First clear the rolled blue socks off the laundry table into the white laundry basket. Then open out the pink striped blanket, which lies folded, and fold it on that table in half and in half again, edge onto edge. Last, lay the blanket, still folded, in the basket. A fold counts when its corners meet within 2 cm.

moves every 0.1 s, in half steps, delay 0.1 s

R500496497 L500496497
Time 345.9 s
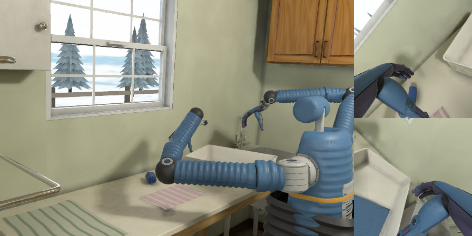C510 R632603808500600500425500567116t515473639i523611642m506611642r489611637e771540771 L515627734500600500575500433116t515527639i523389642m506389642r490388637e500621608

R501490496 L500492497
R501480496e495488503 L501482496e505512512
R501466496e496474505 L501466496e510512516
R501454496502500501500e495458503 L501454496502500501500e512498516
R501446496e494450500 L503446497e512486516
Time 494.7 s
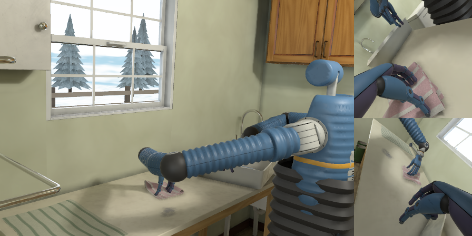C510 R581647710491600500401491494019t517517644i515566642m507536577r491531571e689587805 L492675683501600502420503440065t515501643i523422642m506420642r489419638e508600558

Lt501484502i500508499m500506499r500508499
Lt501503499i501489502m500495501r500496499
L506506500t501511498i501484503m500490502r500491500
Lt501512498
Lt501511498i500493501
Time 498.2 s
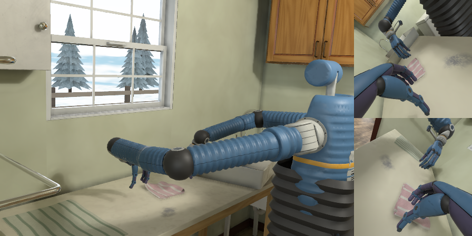C510 R518658694500600500410500456055t515504644i523574642m506573642r490574638e636584782 L460653649508599509429512431068t515500643i523417642m506417642r489417638e512590537

R429530457501488498500t500504500e424522429 L461480453501494498500
R429530454501490498500t500504500e429530426 L477484472
R430530453501490498500t500503501i500498500m500499500e429532420 L492490488
R436530458502490501500t500501500i500501500m501500500
R451524465502492501500i500501500m501500500
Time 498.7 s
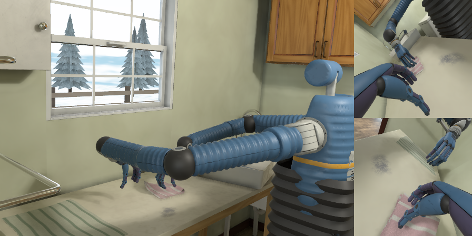C510 R498667682503600501415503447048t515510644i523572642m506573642r490574638e618590764 L452649640509599510431514429068t515500643i523417642m506417642r489417638e513589534

R466514476502494501500m500501500 L503494503500500500500
R484502488m499500500
hold
hold
R504498501500500500500
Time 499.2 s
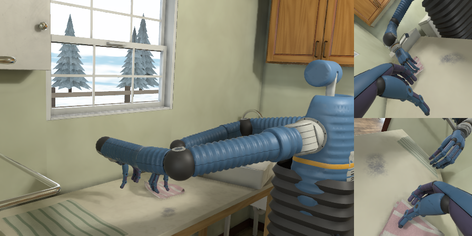C510 R491670677502600502417503444049t515510644i523573642m506573642r490574638e612594756 L452649641509599510431514429068t515500643i523417642m506417642r489417638e513589535

hold
hold
R504506501 L503496500
R506520502
R507526504
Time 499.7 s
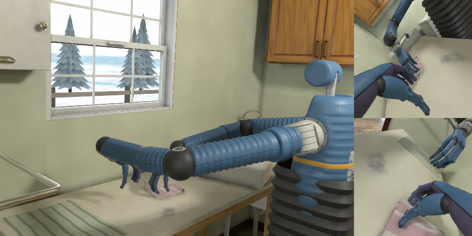C510 R492672678503600502417503444049t515510644i523573642m506573642r490574638e612594755 L452649640509599510431514429068t515500643i523417642m506417642r489417638e513589535

R506520502e493514486
R504510501
R503504500
hold
hold
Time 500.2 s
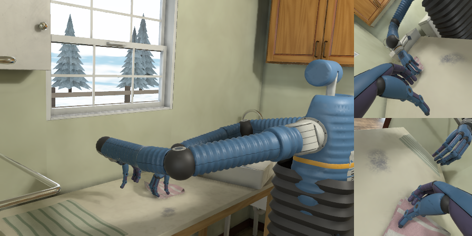C510 R492675678503600502417503444048t515510644i523573642m506573642r490574638e612596755 L452649640509599510431514429068t515500643i523417642m506417642r489417638e513589535

R500504500497500503500t500501500i500499500r500499500
R498504499496500507500t500504500i500496500m500496500r500496500
R497504497496500507500t499509500i500492500m500493500r500492500
R498504496496500505500t499500500i500490500m500490500r500490500
R497504495i500489500m500489500r500489500
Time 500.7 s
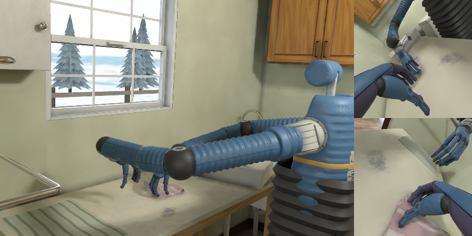C510 R491675677500600500417500444041t515512644i523567642m506568642r490568638e612597755 L452649641509599510431514429068t515500643i523417642m506417642r489417638e513589535

R497504495496500505500t500507501i500498499m500499500r500495500
R498504496t501520502i499495498m500499499
R500504497t501500500i500498500m500498500r500498500
R498506496499498504500t501504501i500497500m500497500r500495500
R498506496t501513501i500493498m500493499r500494500e500534487
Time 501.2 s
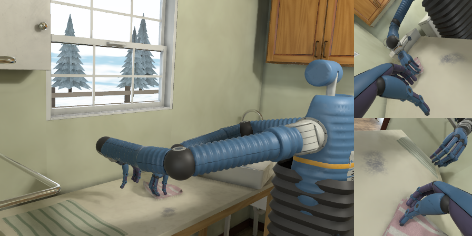C510 R489675677499600499417499444032t514513644i522558641m506560642r490560638e612598754 L452649641509599510431514429068t515500643i523417642m506417642r489417638e513589535

R500506497497500503500t501504500i501500500m500499500r499500500e505544488
Rt501502500r500501500e505542488
Rt501512501i500497500m500498499r500498500
Rt501502500i500501501m500500501r500501500
Rt501505500i500501501
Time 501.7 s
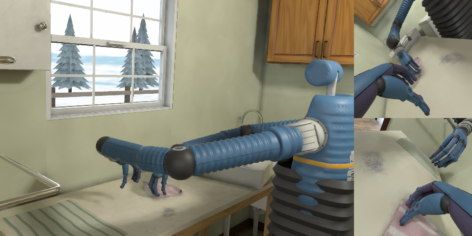C510 R489675676498600499417498444026t514515644i523555641m506557641r490556638e613603754 L452649641509599510431514429068t515500643i523417642m506417642r489417638e513589535

Rt501510501i499498500m500499500r500499500
Rt501502500i500501500m501500500r500501500
Rt501510501i499496499m500497499r500498500
Rt502520501i499492497m500495498r500495500
Rt501504501i500499500m500499500r500500499
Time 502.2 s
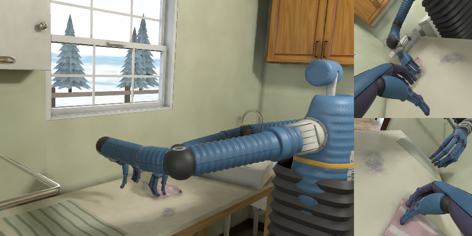C510 R489675676498600499417498444024t514517644i522555641m506556642r489557638e613603754 L452649641509599510431514429068t515500643i523417642m506417642r489417638e513589535

Rt501515501i500496499m500497499r500498500
Rt501498500i501508503m500504502
R504506498t501508500i500499500m500499500r500499500 Lt500501500
R504492498t502517500i499495498m500498499r500497500 L508504509499502502500t500504499i500496500m500496500r500496500
R506470500t502520500i499491497m500495498r500496500 L513516522497506503500t500508499i500493500m500493500r500492500
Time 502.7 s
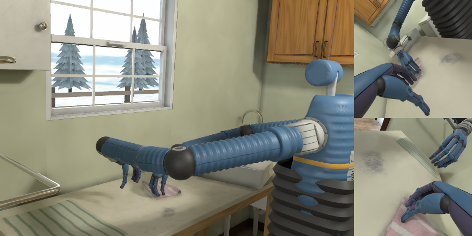C510 R489675676498600499417497444017t514522644i522553641m506554642r489554637e613603754 L452650641509599510431514429068t515500643i523417642m506417642r489417638e513589535

R513458506496500505500t501500500i501506502m500504501r500505500 L518524531496510505500t500510500i500490500m500490500r500490500
R527458518495500509500 L521526534496510505500t500510501i500490500m500489500r500489500
R552474535490502515500i501508502e554510560 L522526535496510505500t501507501i500489500m500489500r500489500e487510536
R577486551485504524500e588530584 L522526535496510505500t500512498i500489500m500489500r500489500
R594496563481504528500e611548591 L521526534496510505500i500493500
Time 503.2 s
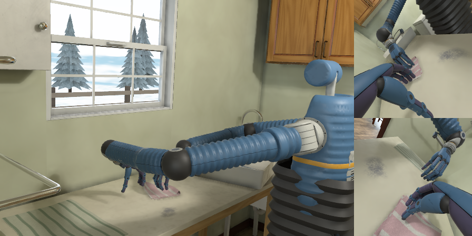C510 R495667681489599494417488445016t515526645i523557642m506557642r489558637e620602763 L455657649507600506425509434096t515513643i523401642m506402643r489401638e511591541

R597498563481502528500 L520526535496510505500t500507498
R580502551483502522500 L519528533496510505500
R559502535488502516500 L519530533498510506500
R532500518492500509500 L516528530498510506500
R513500506 L515522526496508505500
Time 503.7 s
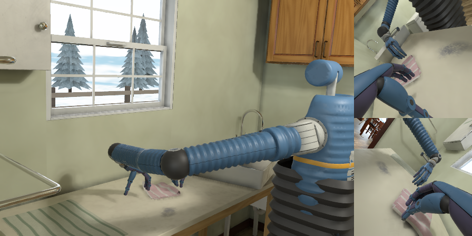C510 R514667693469593481421464450017t515526645i523557642m506557642r489558637e649614783 L460666657503600502419504441110t515521641i523397642m506396643r489395638e509594548

L511512518
hold
hold
R506496500 L504494501
hold
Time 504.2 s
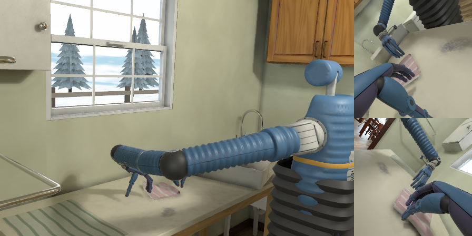C510 R514667694469593480422463450017t515526645i523557642m506557642r489558637e651615784 L461669660501600501417502444110t515521641i523397642m506396643r489395638e508596552

hold
R503496500 L502496501500502500500
R501496498 L501496498
hold
hold
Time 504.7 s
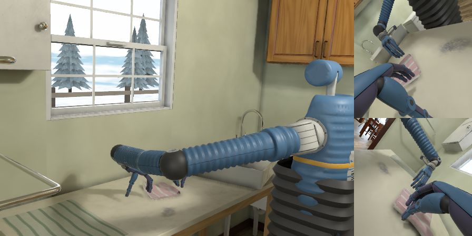C510 R514667694469593480422463450017t515526645i523557642m506557642r489558637e651615784 L461669660502600501417502444110t515521641i523397642m506396643r489395638e508596552

hold
R503496500t501500500i500502501 L503496500
Rt525512498i501515504m500511504r500503501
Rt552535486i504559499m500540510r499518506
Rt558558467i504585481m500582498r496558504
Rt533571450i502577470m498595476r494582489
Rt504558453i500546470m498571468r494574476
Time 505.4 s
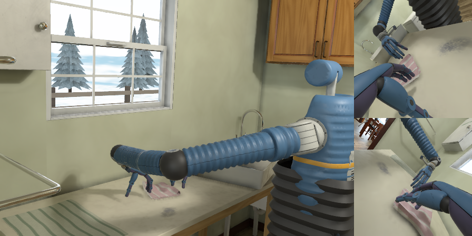C510 R514667694469593480422463450034t566557632i527613643m506599652r488581644e651615784 L461669660502600501417502444110t515521641i523397642m506396643r489395638e508596552

Rt485537470
Rt489514489i500504496m500503497r499516487
Rt494501503i501494507m500479516r499504497
Rt493489514i502482517m500416526r502458520
Rt484482519i502468523m501372483r507391506
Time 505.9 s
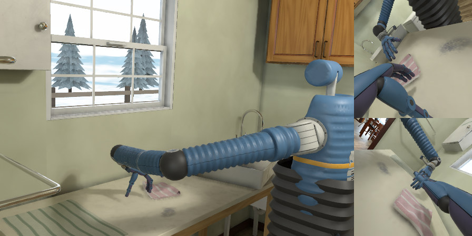C510 R514667693469593480422463450030t567617585i527657614m504666624r482655620e651615784 L461669660502600501417502444110t515521641i523397642m506396643r489395638e508596552

Rt473477516i502474517m501390430r509377452
Rt477483509i502484509r506422420
Rt484494500i500490505
Rt494496501m500500491
Rt497498500m500502494
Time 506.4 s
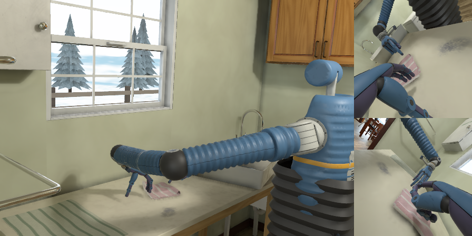C510 R514667694469593480422463450000t539593606i530625639m505529575r491527572e651615784 L461669660502600501417502444110t515521641i523397642m506396643r489395638e508596552

Rt504506501i494505497m499500507r500499506
Rt504506501i495505497m499500507r499499506
Rt506495509i496505497m499500507r498499506
Rt510481517m500501507r498500507
Rt510481517i500500499m500501507r498500507
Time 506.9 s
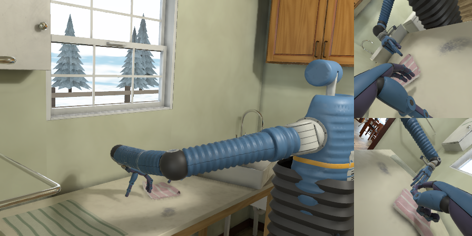C510 R514667693469593480422463450000t540596608i524624639m504529577r490528568e651615784 L461669660502600501417502444110t515521641i523397642m506396643r489395638e508596552

Rt511479515m500501507r499500507
Rt513477511m500502507r500501507
Rt513476509m500502507r500501507
Rt514475506m500503507r500502507
Rt514474503m500503507r500502507
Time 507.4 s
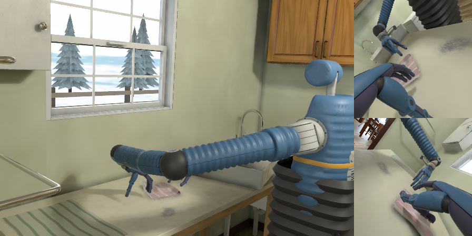C510 R514667693469593480422463450003t559560632i524624638m504531588r489528579e651615784 L461669660502600501417502444110t515521641i523397642m506396643r489395638e508596552

Rt515473500m500503507r500502507
Rt514476498m501504507r500503507
Rt513479495m501504507r500503507
Rt513482493m500504507r501503507
Rt512484492m500505507r501504507
